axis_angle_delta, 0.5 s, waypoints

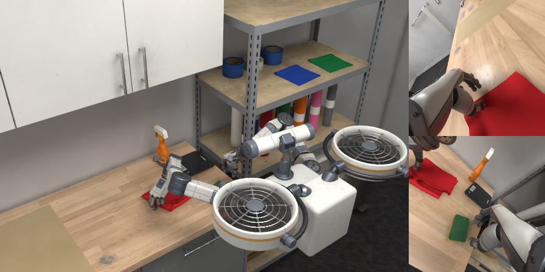R 344 32 1041, 1 0 -100, 100 9 1, 32, tips 15 23 124, 24 71 125, 6 71 126, -10 40 66, -22 39 59. L 450 364 939, 0 -1 -100, 26 -97 1, 32, tips 15 -24 124, 24 -70 126, 7 -70 125, -10 -41 64, -22 -40 58. Camera -921 1076 2326, 68 -48 -55, -58 -81 0

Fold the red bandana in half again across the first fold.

right position: 0.0 0.0 0.0; thumb: 0.0 0.0 0.0; ring: 0.0 0.1 0.0; little: 0.1 0.0 0.0
left position: -1.0 3.9 3.7; rotation: 0.84 -0.20 0.50 0.1; gripper: 3.2; thumb: 0.0 0.0 0.0; index: 0.0 0.1 0.0; middle: 0.0 0.0 0.0; ring: 0.0 0.1 0.2; little: 0.1 0.1 0.2
